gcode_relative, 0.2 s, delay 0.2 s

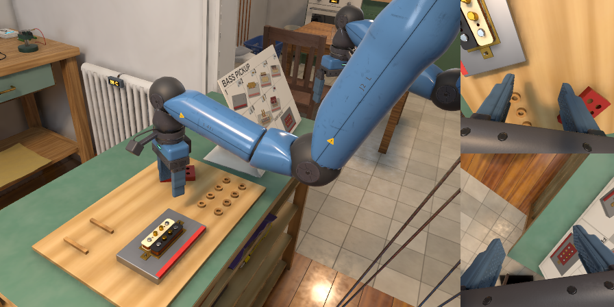R 552 -4 188, 0 0 -100, 0 100 0, 94. L 375 521 85, -1 1 -100, 96 28 -1, 61. Base. Camera -285 613 598, 79 -28 -54, -30 -95 5

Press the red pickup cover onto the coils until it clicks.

T2 G91 G1 X40.4 Y-12.3 Z-2.0 A0.1 B0.1 C-8.0 S63.6
